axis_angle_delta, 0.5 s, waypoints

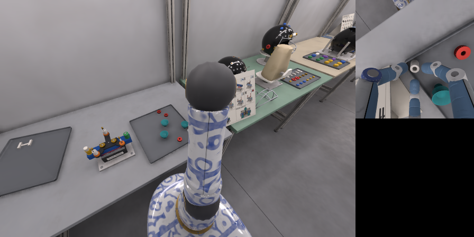R 358 -213 50, 0 0 -100, 86 50 0, 27, tips 0 -22 147, 19 11 147, -19 11 146. Base. Head -30 47. Camera 9 111 657, 59 -34 -73, -50 -87 0

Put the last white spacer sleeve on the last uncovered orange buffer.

position: 0.2 -0.2 -1.9; rotation: -0.16 -0.62 0.76 0.2; gripper: 2.7; thumb: 0.0 0.1 -0.1; index: -0.1 0.0 -0.1; middle: 0.0 0.0 0.0
